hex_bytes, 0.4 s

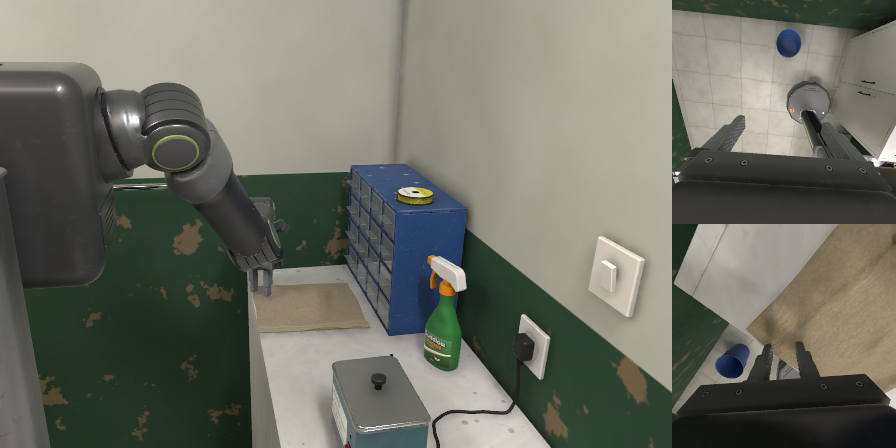R -175 655 1320, 0 100 0, 84 0 -54, 32. L -819 206 902, 0 100 0, 98 0 22, 110. Camera 1576, 1 34 94, 100 -3 0

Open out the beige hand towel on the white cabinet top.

80180A829800800800B4C800800800800800800000
